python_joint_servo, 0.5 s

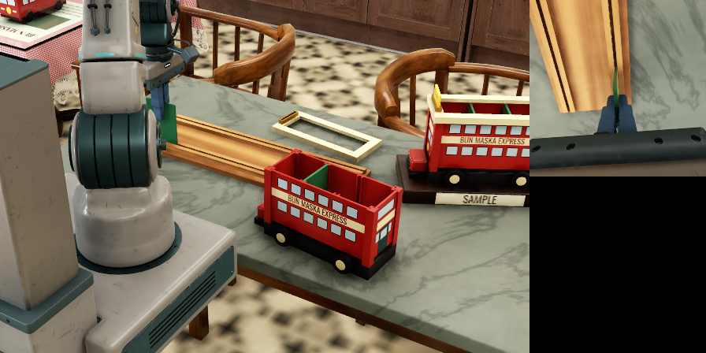R joints -35 29 -6 115 5 36 117, 450 230 85, 0 0 -100, -100 1 0, 3. Torso joints 505. Base. Camera -647 -652 774, 74 43 -52, 51 -86 1
arm.servo_j([-0.618, 0.507, -0.102, 2.010, 0.082, 0.629, 2.039])
arm.gripper.move(0.003)
torso.move(0.505)
base.move(0.000, 0.000, 0.000)

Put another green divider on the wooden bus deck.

arm.servo_j([-0.596, 0.350, -0.103, 1.998, 0.048, 0.796, 1.944])
arm.gripper.move(0.000)
